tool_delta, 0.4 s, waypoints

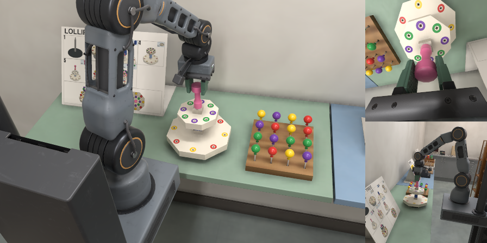R 2 665 890, 0 100 0, -94 0 33, 34. Base. Camera 894, -4 67 74, 100 6 0

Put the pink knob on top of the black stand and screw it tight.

R499500500500500501510 B500500500
